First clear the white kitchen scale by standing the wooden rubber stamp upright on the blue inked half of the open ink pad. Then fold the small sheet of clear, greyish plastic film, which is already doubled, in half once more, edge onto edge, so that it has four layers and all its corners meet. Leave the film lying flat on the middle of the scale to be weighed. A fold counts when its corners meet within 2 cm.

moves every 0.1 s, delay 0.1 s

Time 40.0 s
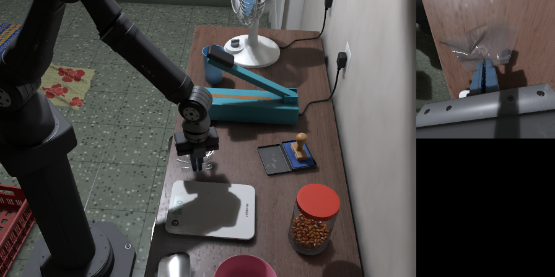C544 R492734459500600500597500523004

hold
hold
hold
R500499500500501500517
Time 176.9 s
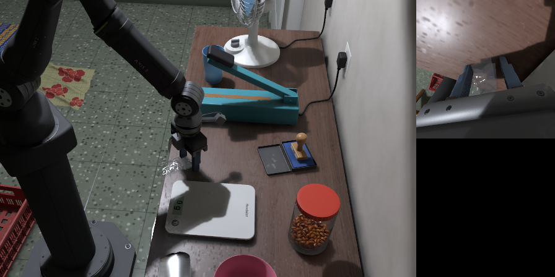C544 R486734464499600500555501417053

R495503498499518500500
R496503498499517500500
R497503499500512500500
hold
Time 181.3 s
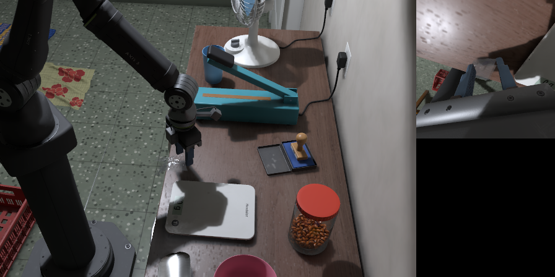C544 R483728463500600500558500419042

R497499499500472500500
R497498498500472500496
R497498499500472500500
R497499499500473500496
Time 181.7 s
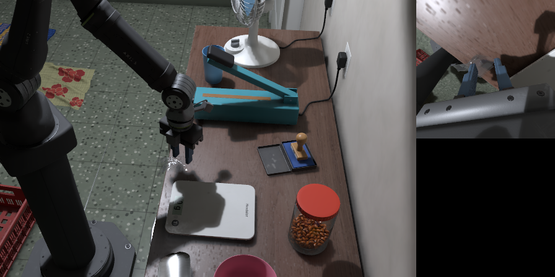C544 R482728462500600500585500448034

R497499499500475500500
R497499498500478500500
R498499499500484500500
R499500500500490500500
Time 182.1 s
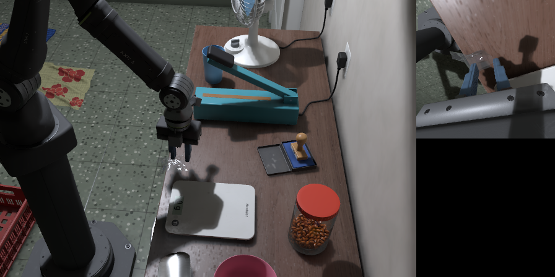C544 R481727462500600500598500481030

R499500500500495500500
hold
hold
hold
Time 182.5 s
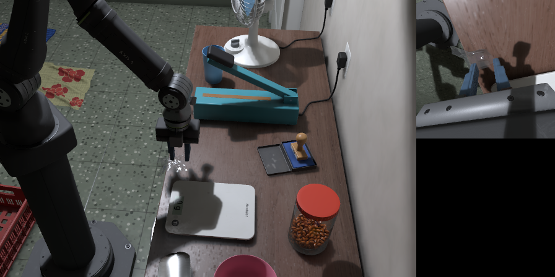C544 R480727462500600500600500491030

R502504497500500500503
R503507495
R504510493
R504511493
R504511495
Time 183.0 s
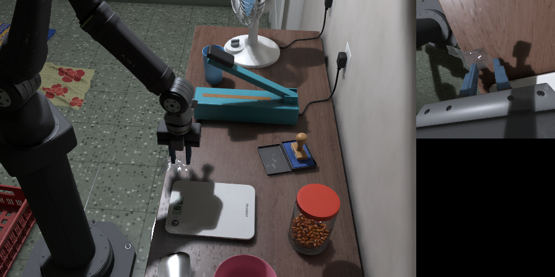C544 R481730460500600500600500491033

R502509498
R501509499
R500508499
R500505500
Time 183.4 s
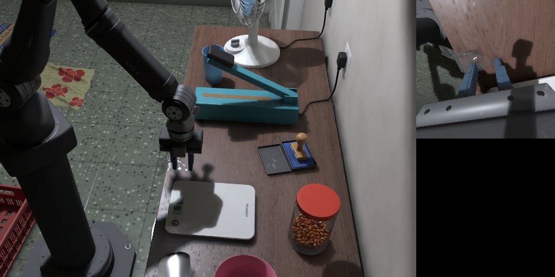C544 R482734459500600500600500491033

hold
hold
R500502500500500500500
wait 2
R502502501500498500500
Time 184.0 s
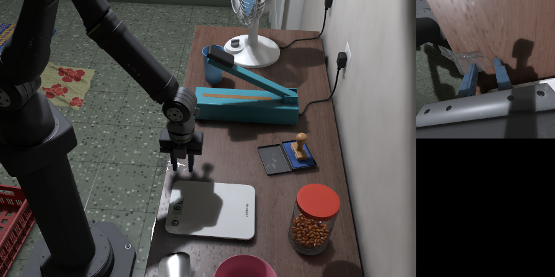C544 R482734459500600500600500491033

R504502502500496500500
R506502503500495500500
R505502503500495499500
R505502503500495499500
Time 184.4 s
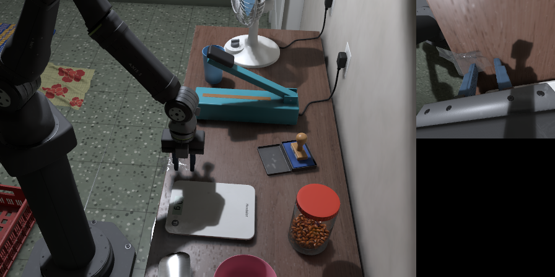C544 R483734459499600500600501496033

R506502503500495500500
R506502503500495500500
R506502503500495499500
R505502503500495499500
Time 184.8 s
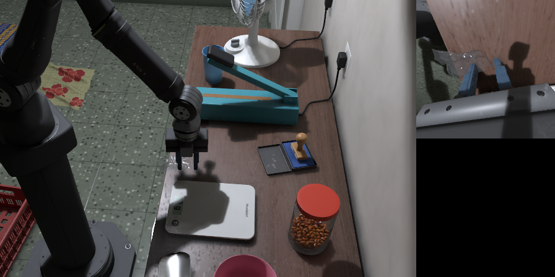C544 R486734460499600500600501503033

R505502502500495500500
R504502502
R502502501
hold
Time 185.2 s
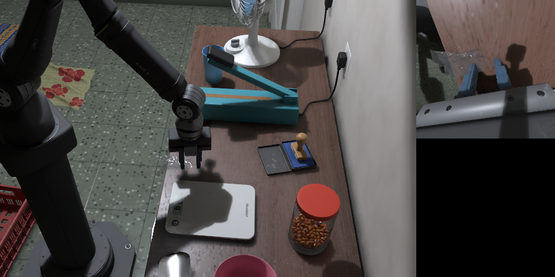C544 R487734461499600500600501509033

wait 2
R499502500
R497502500
R496502500
R496502500
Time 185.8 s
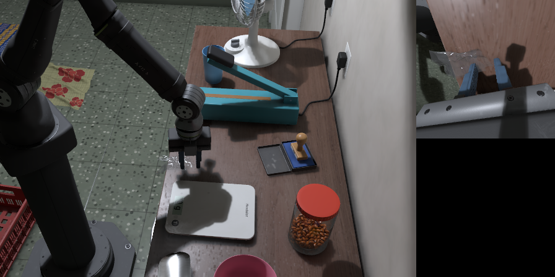C544 R487734461499600500600501509033

R496502500
R496502500
hold
R498502500
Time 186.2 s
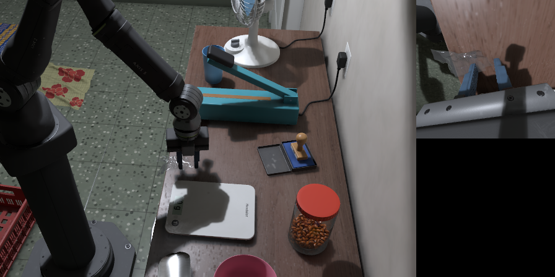C544 R486734461500600500600500509033

R499499500
R499496500
R500493500
R500493500
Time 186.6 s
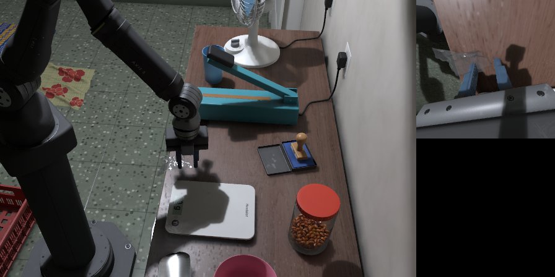C544 R485733461500600500600500509033

R500495500
hold
hold
hold
R500496500500500500504
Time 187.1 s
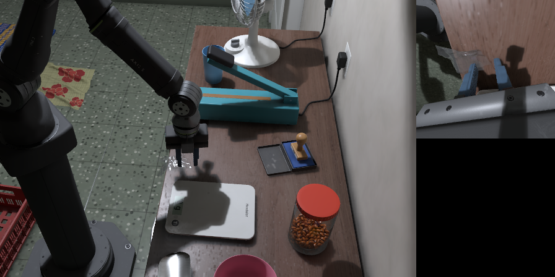C544 R485732461500600500600500509033

R500492500500500500512
R500488500
R500487500500500500505
R500487500
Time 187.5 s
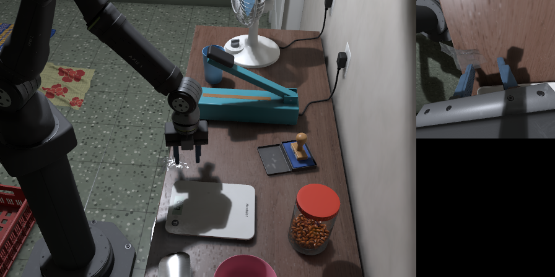C544 R485728461500600500600500509050

R500489500
R500494500
hold
hold
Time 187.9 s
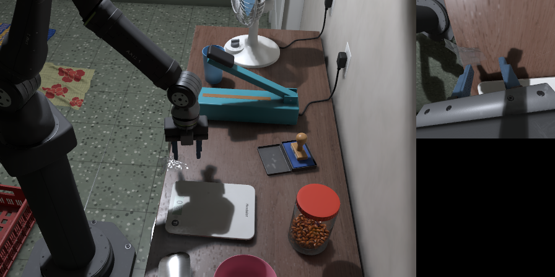C544 R485725461500600500600500509050

R499499502502500498500
R498498504504501497500
R495496507507501495500
R494496510510501492506
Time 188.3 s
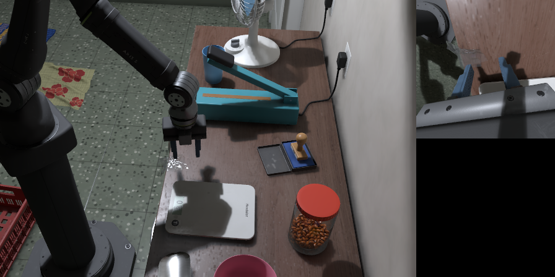C544 R485724462502600504600497508050

R492494513513501490500
R491493515514502489500
R490493515515502489500
R489494514515502489500
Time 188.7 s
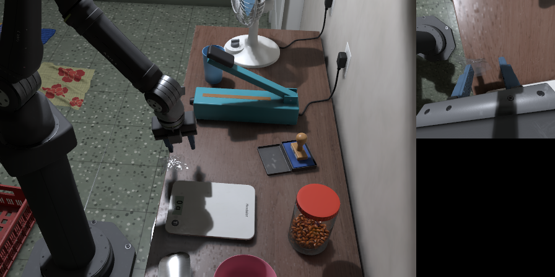C544 R481722468517596522598482504053

R491495512512502487500
R491496511509502485500
R492497510506502484500
R493498508503502482500
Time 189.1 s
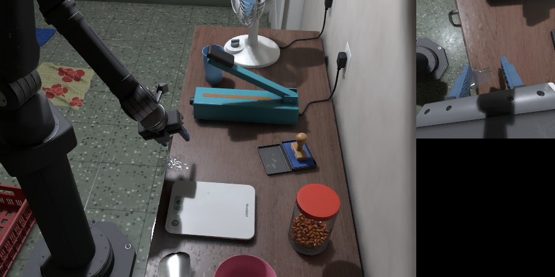C544 R477720473535587536593464497056

R493499507502502481500
R492499506502502481500
R492499506502502482500
R492500506501502482500
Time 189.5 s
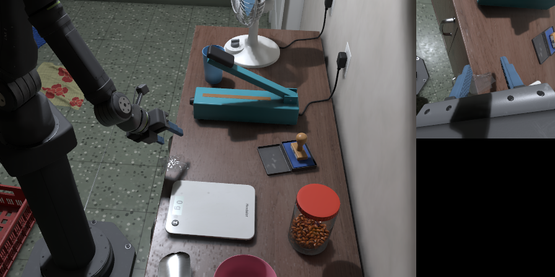C544 R474719475557573537581441493056

R492501506501502481500
R493501505501502481500
R495500504501502481500
R495501504501502481500
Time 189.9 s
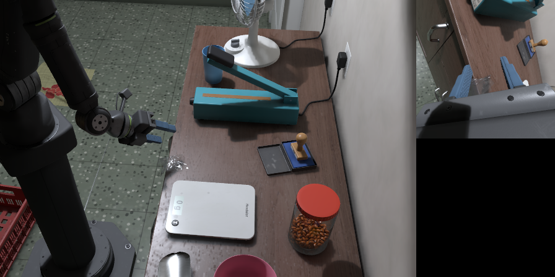C544 R471719478575555537563423489056

R494504504498503482500
R494507503495504483500
R496509503493505483500
R498510501492505483500
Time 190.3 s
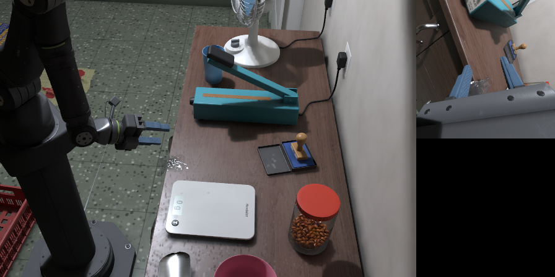C544 R468721479588536531541409490056

R498510501492506484500
R499510501492506484500
R500510501493505485500
R500511500494504487500
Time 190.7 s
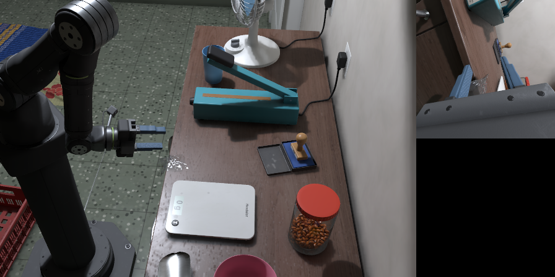C544 R468726480596518521518402498056

R502515500497505489500
R504521499500506491500
R504520499501505493500
R503515499501503495500
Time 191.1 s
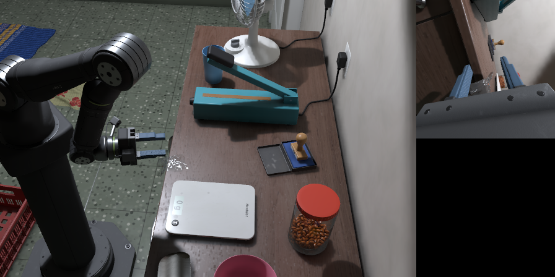C544 R469732479599504513504400501056

R502508500501502497500
hold
hold
hold
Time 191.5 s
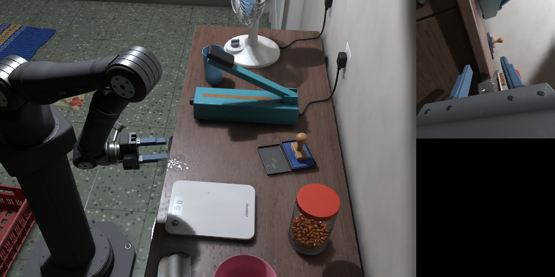C544 R469735479599500511500400500056

R500500494
R500501487500501500500
R501501481
R502501482500501500496
R501500485
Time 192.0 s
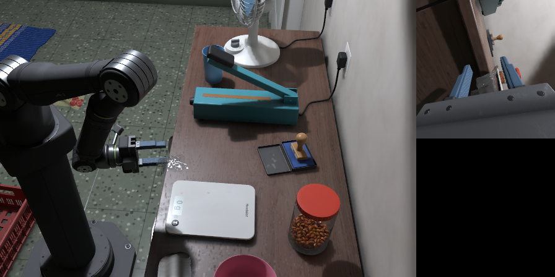C544 R470736475600500510500400500056

R500499491500501500490
R500498494
R500498495500500500489
R500497496
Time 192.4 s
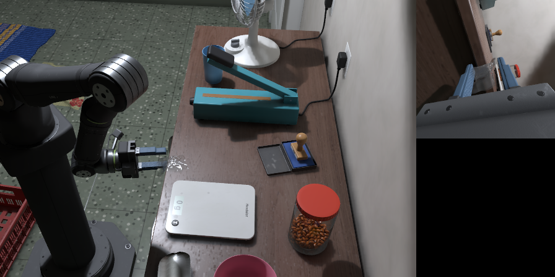C544 R470735470600500509500400500046

R500497496500500500493
R500497496
R499497495500500500493
R499497496
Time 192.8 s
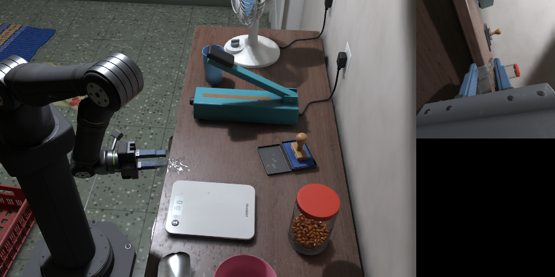C544 R470734468600500509500400500032

R500497496
hold
hold
R500500500
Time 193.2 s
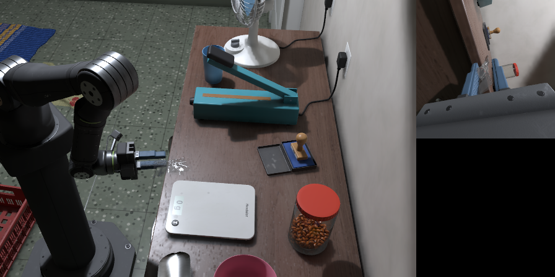C544 R470733467600500509500400500025

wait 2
R500501500500500500510
R500502500500500500516
R500503500
R500503500500500500522
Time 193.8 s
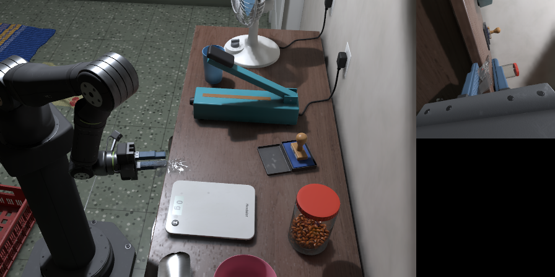C544 R470734467600500509500400500026

R500504500
R500504500500500500506
R500503500
R500502500500500500508
